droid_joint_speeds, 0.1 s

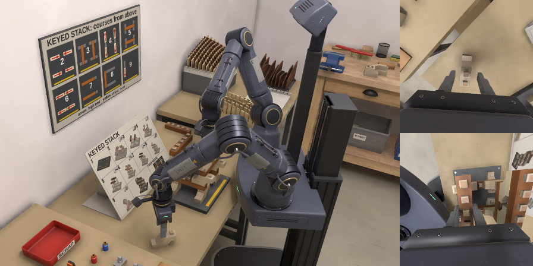R joints -20 27 30 115 -30 61 3, 308 1 232, 0 0 -100, 91 -41 0, 29. L joints 20 38 11 102 -40 44 37, 463 287 83, 0 0 -100, 31 -95 0, 52. Torso joints 536. Base. Camera 370 1317 1105, -2 -86 -52, -100 -2 6

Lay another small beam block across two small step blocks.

[0.00, 0.01, -0.01, 0.01, -0.01, -0.02, 0.01, 1.00, 0.00, 0.00, 0.00, 0.00, 0.00, 0.00, 0.00, 0.53, 0.000, 0.000, 0.000, 0.00]
